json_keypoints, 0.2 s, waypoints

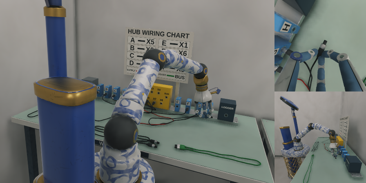R 667 -109 68, 15 -20 -97, -96 -28 -9, 8, tips 0 -15 147, 7 9 145, -6 7 143. Base. Camera -491 -396 545, 81 50 -31, 54 -84 6
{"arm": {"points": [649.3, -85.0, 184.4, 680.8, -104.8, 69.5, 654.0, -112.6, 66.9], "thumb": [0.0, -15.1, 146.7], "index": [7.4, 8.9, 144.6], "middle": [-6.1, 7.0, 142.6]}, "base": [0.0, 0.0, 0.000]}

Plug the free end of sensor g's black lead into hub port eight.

{"arm": {"points": [649.7, -85.1, 185.8, 677.2, -106.0, 70.4, 658.0, -111.5, 68.6], "thumb": [0.0, -2.8, 140.4], "index": [-0.8, -0.2, 138.5], "middle": [-1.6, 1.0, 139.1]}}
